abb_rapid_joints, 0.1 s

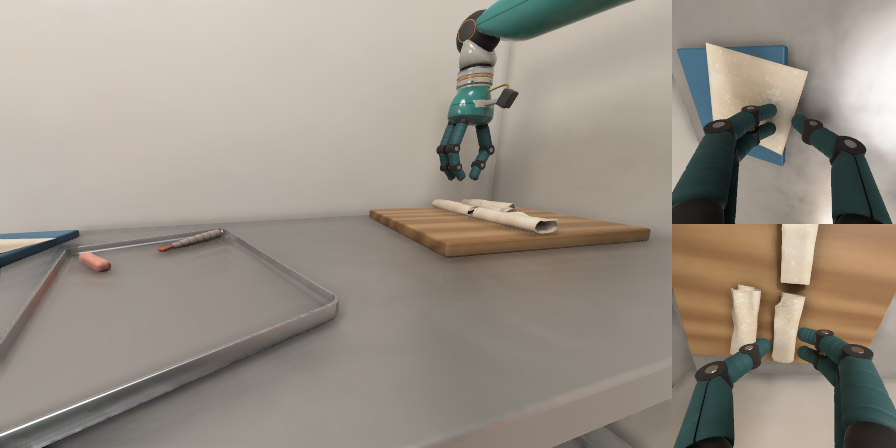R joints 125 77 -98 63 109 -90 -83, 602 -427 949, 0 0 -100, -7 100 0, 29, tips 0 -24 146, 12 23 146, -12 23 146. L joints 105 93 -79 119 82 -67 51, 529 309 877, 35 -2 -94, -93 5 -35, 16, tips 0 17 145, 12 -16 147, -12 -16 147. Torso joints 380. Base. Head -18 12. Camera 183 -29 956, 93 -30 -21, -31 -95 0
T_ROB_R: MoveAbsJ [125.4,77.5,-97.6,63.5,109.1,-90.0,-83.2], vmax, fine, tool0;
T_ROB_R: g_MoveTo 29.2;
T_ROB_R: Set_thumb [0.0,-23.7,145.7];
T_ROB_R: Set_index [11.5,22.6,146.3];
T_ROB_R: Set_middle [-11.5,22.5,146.3];
T_ROB_L: MoveAbsJ [105.5,93.1,-78.9,118.8,82.0,-66.8,51.2], vmax, fine, tool0;
T_ROB_L: g_MoveTo 16.2;
T_ROB_L: Set_thumb [0.0,17.1,145.4];
T_ROB_L: Set_index [11.5,-15.9,146.7];
T_ROB_L: Set_middle [-11.5,-16.4,146.5];
Set_torso [379.5];
Set_base [0.0,0.0,0.0];
Set_head [-17.9,12.0];

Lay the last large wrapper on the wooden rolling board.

T_ROB_R: g_MoveTo 29.8;
T_ROB_R: Set_thumb [0.0,-24.0,145.8];
T_ROB_R: Set_index [11.5,22.8,146.4];
T_ROB_R: Set_middle [-11.5,23.2,146.4];
T_ROB_L: MoveAbsJ [104.6,94.4,-78.6,117.9,84.4,-64.5,42.5], vmax, fine, tool0;
T_ROB_L: g_MoveTo 16.8;
T_ROB_L: Set_thumb [0.0,17.7,145.4];
T_ROB_L: Set_index [11.5,-16.3,146.8];
T_ROB_L: Set_middle [-11.5,-16.8,146.6];
Set_base [0.1,-0.1,0.0];
